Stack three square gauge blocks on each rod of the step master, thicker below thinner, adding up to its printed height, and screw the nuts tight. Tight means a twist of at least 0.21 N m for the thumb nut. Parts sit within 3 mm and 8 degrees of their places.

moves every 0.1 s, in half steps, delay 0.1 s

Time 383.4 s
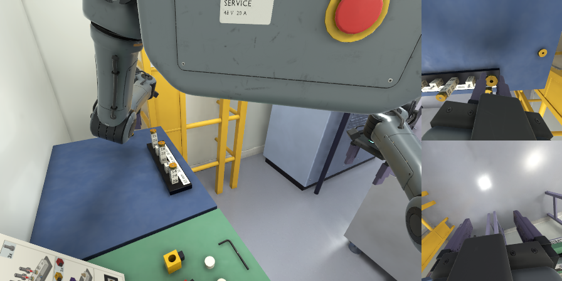C529 R621597379500600500527500404094e589559299 L424598451499600500472500596026e434557369

L574508462500464498500e510512457
L565522469500464500500
L550532476500466500500
L532536484500466500500
L517536493500468500500
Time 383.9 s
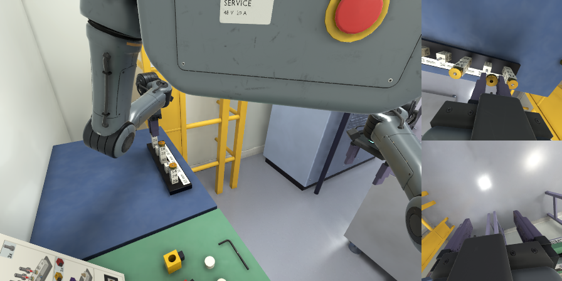C529 R621597379500600500527500404094e589559299 L441603443500600500442500582026e438559361

L506528499500480500500
L500518500
hold
hold
hold
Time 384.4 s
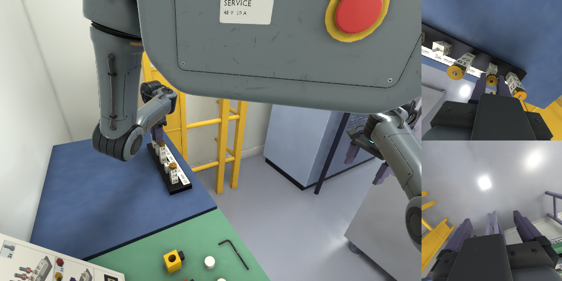C529 R621597379500600500527500404094e589559299 L443609442500600500432500574026e441560361

L500500500
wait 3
L500502500
L500504500
L500506500
L500508500
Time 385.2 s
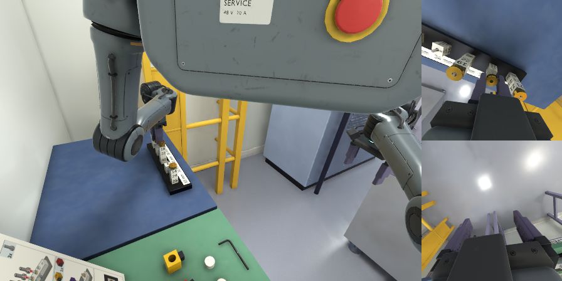C529 R621597379500600500527500404094e589559299 L443610442500600500432500574026e442560361

L502510500
L502512500
L500512500
L500510500
L500508500
